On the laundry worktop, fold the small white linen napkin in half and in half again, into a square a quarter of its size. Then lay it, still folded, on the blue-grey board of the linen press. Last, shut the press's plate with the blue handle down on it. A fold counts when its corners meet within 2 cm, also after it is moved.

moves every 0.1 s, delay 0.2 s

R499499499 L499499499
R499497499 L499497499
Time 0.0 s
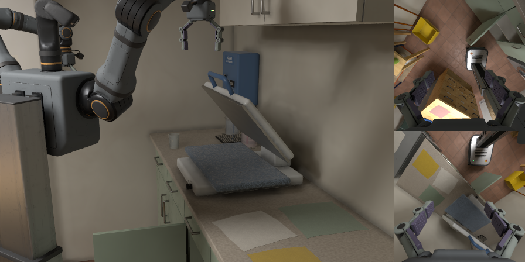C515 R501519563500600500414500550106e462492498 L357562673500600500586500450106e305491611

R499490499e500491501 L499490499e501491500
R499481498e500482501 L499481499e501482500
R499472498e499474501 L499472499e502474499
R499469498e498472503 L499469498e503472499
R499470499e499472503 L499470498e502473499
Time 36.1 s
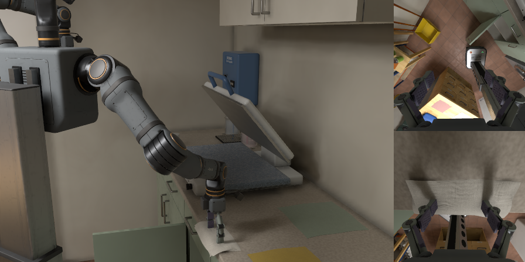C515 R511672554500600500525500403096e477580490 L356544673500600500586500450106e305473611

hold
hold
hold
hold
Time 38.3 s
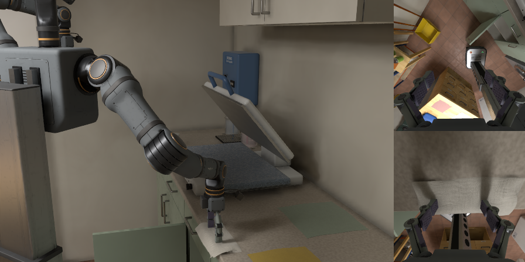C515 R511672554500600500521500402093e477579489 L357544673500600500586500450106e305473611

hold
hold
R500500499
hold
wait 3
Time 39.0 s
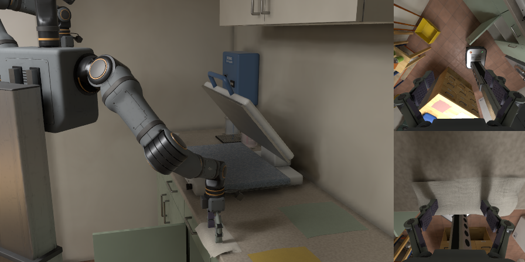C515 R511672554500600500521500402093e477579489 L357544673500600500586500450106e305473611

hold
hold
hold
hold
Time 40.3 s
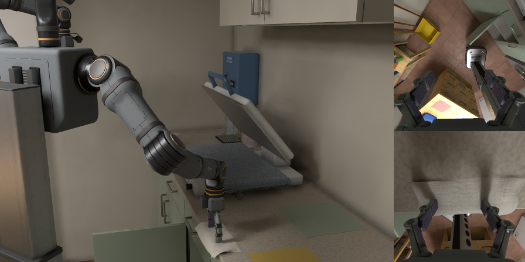C515 R511672555500600500518500402093e476580490 L357544673500600500586500450106e305473611

hold
hold
hold
hold
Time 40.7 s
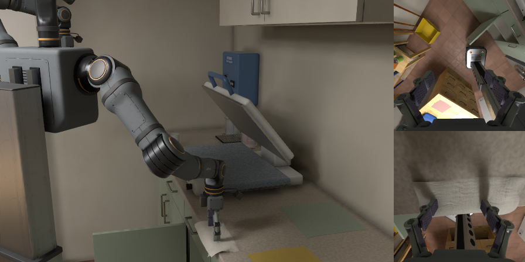C515 R511672557500600500515500401093e476582491 L357544673500600500586500450106e305473611

hold
R499501499
hold
R501501499500496500500
R504501499500492500500
R507501499500486500500
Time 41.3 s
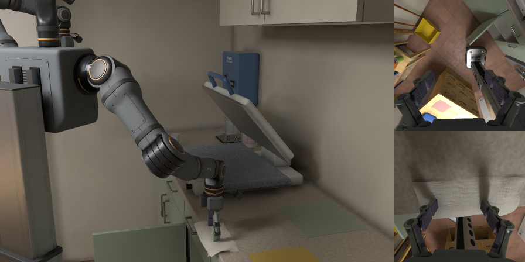C515 R511672557500600500516500401094e476582491 L357544673500600500586500450106e305473611

R509501499500483500500
R510501499500480500500
R511501499500480500500
R511501499500480499500
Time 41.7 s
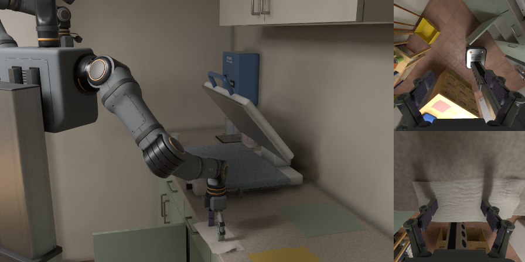C515 R513672557500600500533500406094e476582492 L356544673500600500586500450106e305473611

R511501498500481499500
R509501498500483499500
R508501498500487500500
R505501498500492500500
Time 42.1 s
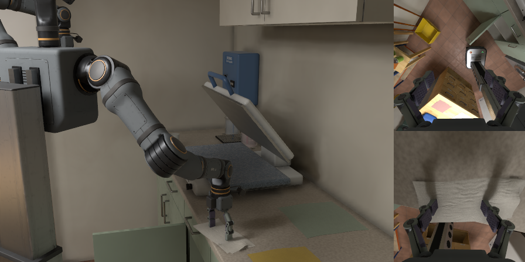C515 R517672557500600500556500417094e477582494 L356544673500600500586500450106e305473611

hold
hold
hold
R501489498
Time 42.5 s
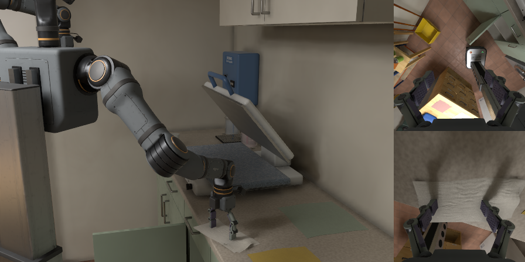C515 R518672557500600500560500420094e478582494 L356544673500600500586500450106e305473611

R505478497
R519477494500499500500
R534486491500498500500
R544496488500497500500
R545500488
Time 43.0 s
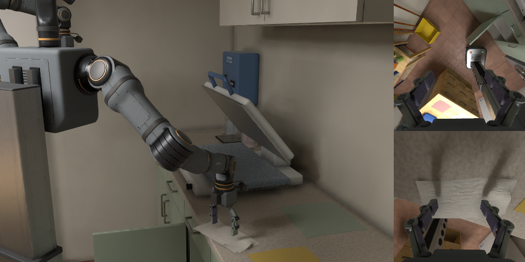C515 R522666556500600500560500420093e483576493 L357544673500600500586500450106e305473611

R535506491500498500500
R522512494
R508518497
R501519498
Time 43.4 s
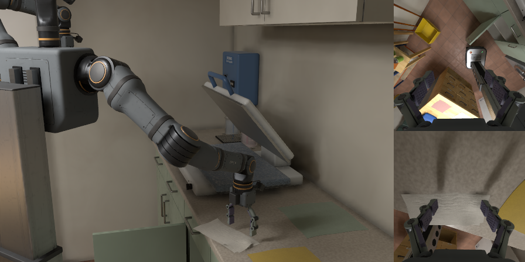C515 R537667552499600500562501422093e485579499 L357544673500600500586500450106e305473611

R498513499
hold
R496503499500503499500
R494503498500506500500
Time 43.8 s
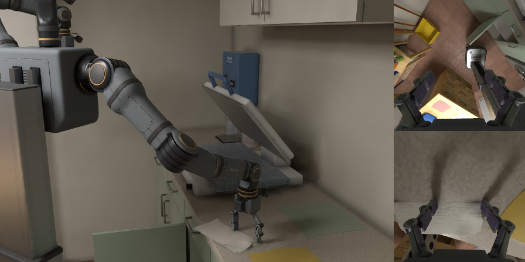C515 R538672551500600500563500422094e483582502 L356544673500600500586500450106e305473611

R490503497501510500500
R487503497501512501500
R485503496501514501500
R484503496501515501500
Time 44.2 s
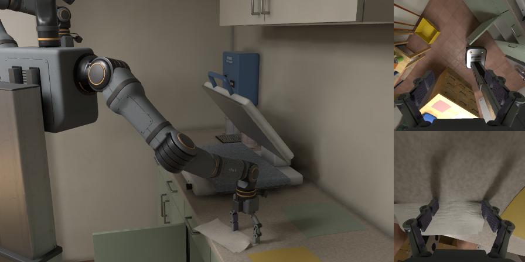C515 R537672551501600500557499418094e483582499 L357544673500600500586500450106e305473611

R484503496501515501500
R484503497501515501500
R484502497501515501500
R485502497501514500500
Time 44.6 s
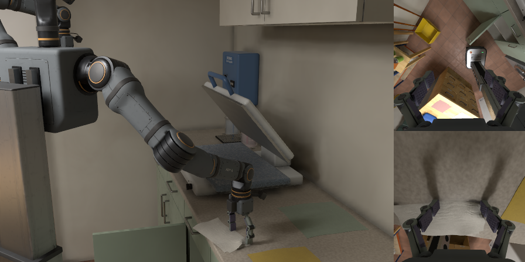C515 R532672550500600500542500409093e482580496 L356544673500600500586500450106e305473611

R487502497500512500500
R490502497500509500500
R493502498
R495502498501503501500
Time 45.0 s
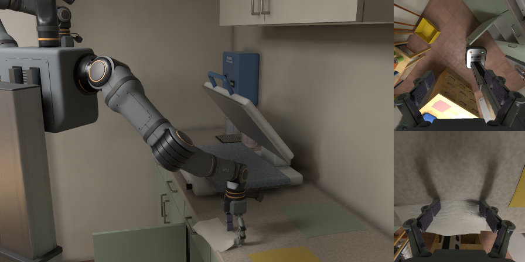C515 R528673550501600500527499404093e481578494 L357544673500600500586500450106e305473611

hold
hold
R499502499500500500500
hold
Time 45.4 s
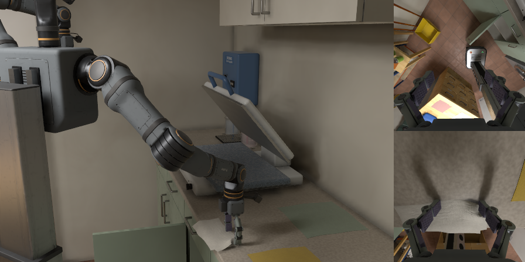C515 R527673550500600500524500403093e481578493 L357544673500600500586500450106e305473611

hold
R504502499
R510502500
R515502501
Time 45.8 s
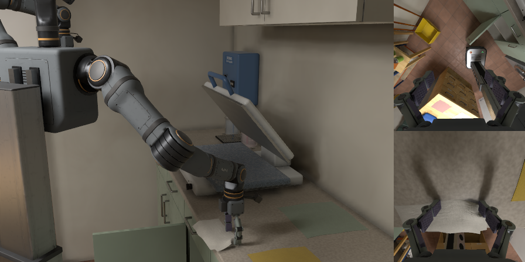C515 R527673550500600500524500403093e481578494 L356544673500600500586500450106e305473611

R516502501
R516502501
R516501501
R511501500
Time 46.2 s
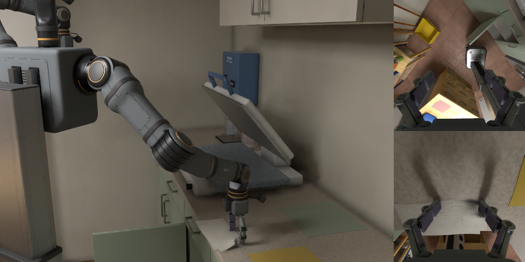C515 R531673550500600500524500403092e482580497 L356544673500600500586500450106e306473611

hold
hold
hold
R500491499
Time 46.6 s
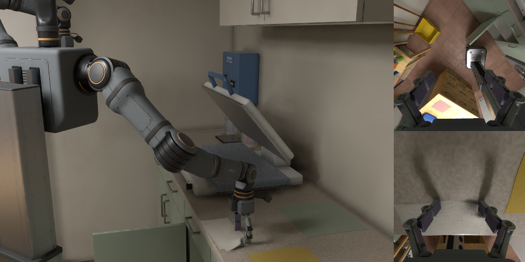C515 R535673551500600500524500403092e483581499 L356544673500600500586500450106e306473611

R499480498
R494471494
R486470489
R479475485
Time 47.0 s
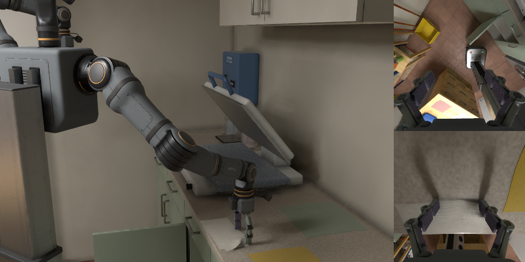C515 R535669550500600500524500403093e485575495 L357544673500600500586500450106e306473611

R476481485
R481489490
hold
hold
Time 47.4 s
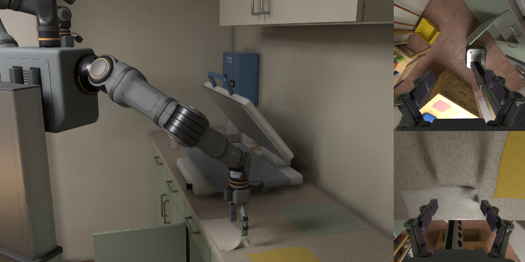C515 R528661545501600500524500403093e494554491 L357544673500600500586500450106e305473611

R499498499
hold
hold
hold
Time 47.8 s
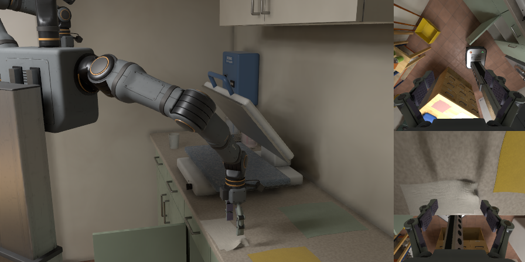C515 R528660546500600500524500403093e495551492 L357544673500600500586500450106e305473611

hold
hold
R491505496502500501500
R482511492504500501500
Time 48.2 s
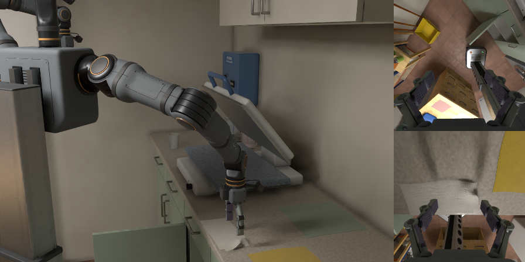C515 R527660545500600500524500403093e495551492 L357544673500600500586500450106e305473611

R477515490505500501500
R478515490504500501500
R485515493503500501500
R491515496
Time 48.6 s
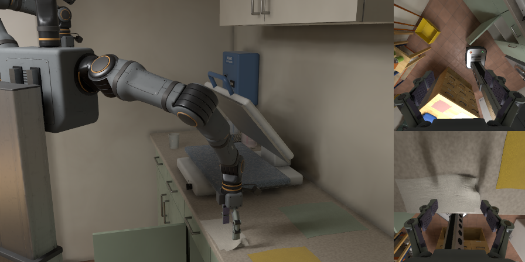C515 R522664543499600504524504403093e496548491 L357544673500600500586500450106e305473611

R496515498
R497514500
R498510500
hold
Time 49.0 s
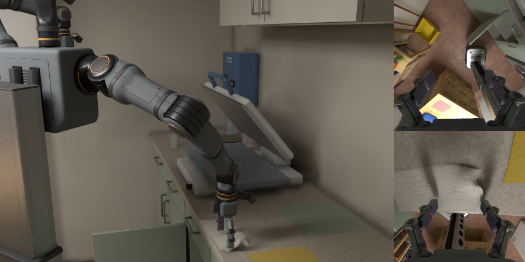C515 R519670542498600506524506403093e488560486 L357544673500600500586500450106e305473611

R496501500500502500500
R494501500501504500500
R492501501501505500500
R491501500501505500500
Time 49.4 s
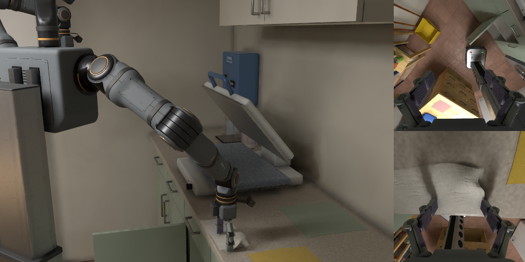C515 R518672542498600505522505403094e486563486 L356544673500600500586500450106e306473611

R491501500501505500500
R491501500501505500500
hold
R496500500
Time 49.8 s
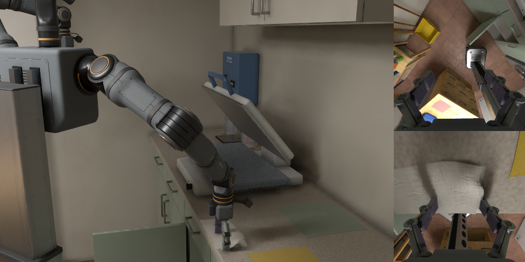C515 R516672542499600505517505402093e486562485 L357544673500600500586500450106e306473611

hold
hold
R500490499
R501481500
